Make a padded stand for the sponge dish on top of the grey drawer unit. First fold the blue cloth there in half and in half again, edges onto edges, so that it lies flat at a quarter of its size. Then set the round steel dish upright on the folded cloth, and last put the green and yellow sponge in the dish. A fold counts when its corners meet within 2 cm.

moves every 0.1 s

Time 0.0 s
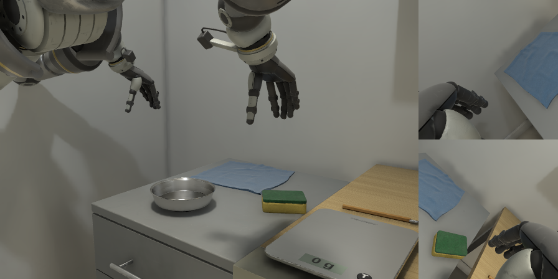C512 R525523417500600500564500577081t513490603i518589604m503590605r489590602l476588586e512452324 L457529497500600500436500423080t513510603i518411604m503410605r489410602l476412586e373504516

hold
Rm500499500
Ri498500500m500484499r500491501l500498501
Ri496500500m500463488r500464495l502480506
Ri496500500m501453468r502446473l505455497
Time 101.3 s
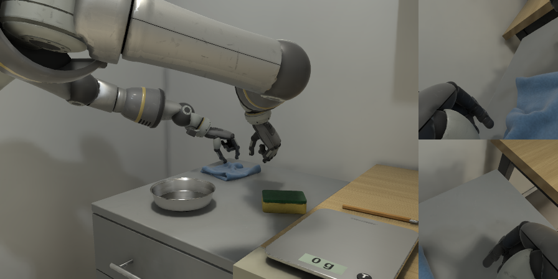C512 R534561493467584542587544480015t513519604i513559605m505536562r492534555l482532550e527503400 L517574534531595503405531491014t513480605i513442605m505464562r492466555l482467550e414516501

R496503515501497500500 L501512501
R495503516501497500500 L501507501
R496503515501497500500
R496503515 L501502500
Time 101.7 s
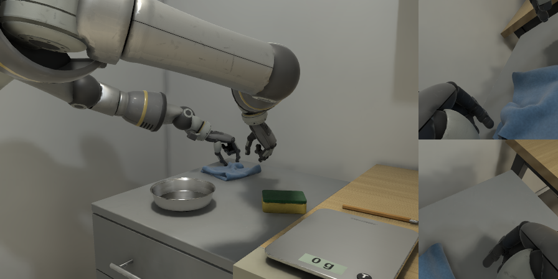C512 R532562500465584542588544484015t513519604i513559605m505536562r492534555l482532550e525504406 L518576534531595503405531491014t513479604i513442605m505464562r492466555l482467550e416518499

R496503514500498500500 L502502499t500501500
R497502513501498499500 L504501498
R497502513501498499500 L504500498t500502500
R497502512501498500500 L504499498
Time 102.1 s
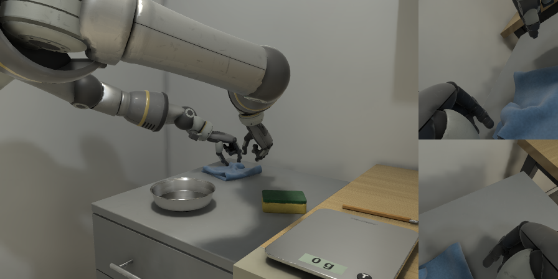C512 R530563506465584542589544487015t513519604i513559605m505536562r492534555l482532550e522504411 L519576533530595503405531491014t512480604i513442605m505464562r492466555l482467550e418518498

R496502512501497500500 L503499499
R497502511
R497502511500498500500 L501499500
R498502509 L501496501
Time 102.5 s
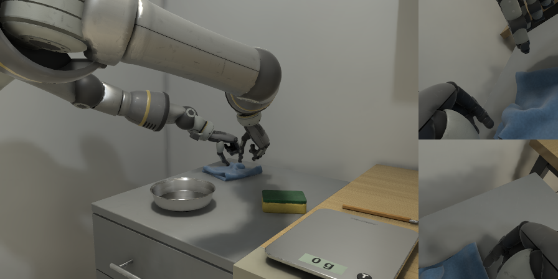C512 R529564511463584541589544491015t513519604i513559605m505536562r492534555l482532550e519505416 L520575533531595503405531491015t512481604i513442605m505464562r492466555l482467550e418518498

R499501506 L500493501
R499501505501499500500 L499489505
R498501506 L499488508t500499500
R498502505500499500500 L499488510
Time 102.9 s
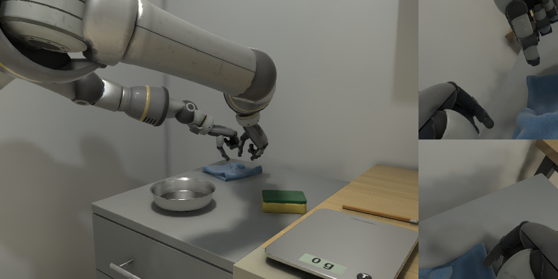C512 R528565513463583541589544492015t513519604i513559605m505536562r492534555l482532550e517505418 L520571535531595503405531491015t512481604i513442605m505464562r492466555l482467550e418516499

R499501504 L499490509
R499500503 L500493506
hold
hold
hold
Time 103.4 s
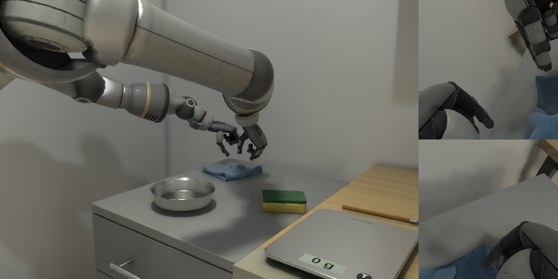C512 R528565514462583541589544492015t513519604i513559605m505536562r492534555l482532550e516505419 L520569538531595503405531491014t513480604i513442605m505464562r492466555l482467550e418514500

hold
R495504503501500500500 L507502496503499500500
R490507506502500502500 L514505492506498500500
R489509507 L518506490508498501500
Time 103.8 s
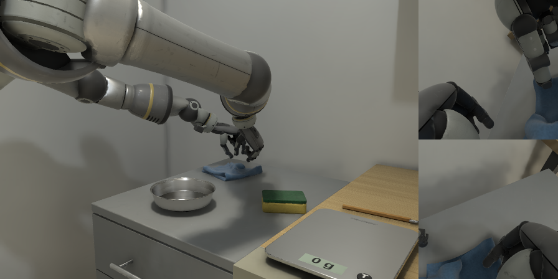C512 R525567516461582542589546493015t513519604i513559605m505536562r492534555l482532550e516506420 L523570536530595509405531491014t513480604i513442605m505464562r492466555l482467550e420514498

R490507506501501502500 L517506492508497501500
R489507506502501502500 L513506493506498500500
R492508505502501502500 L507507495
R495508503 L502509497
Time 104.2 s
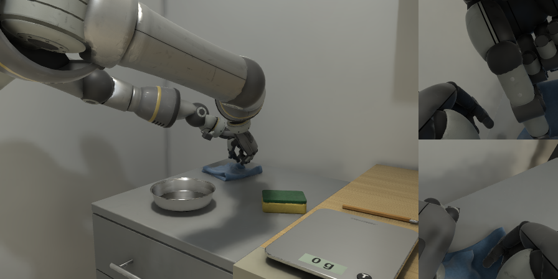C512 R521570518460580544587548493015t513519604i513559605m505536562r492534555l482532550e513509422 L528573533530594516405531492014t513480604i513442605m505464562r492466555l482467550e426514494

R498507500 L500510498
R499507499 L499510498
R500507499 L500509497
R500507499 L500506499
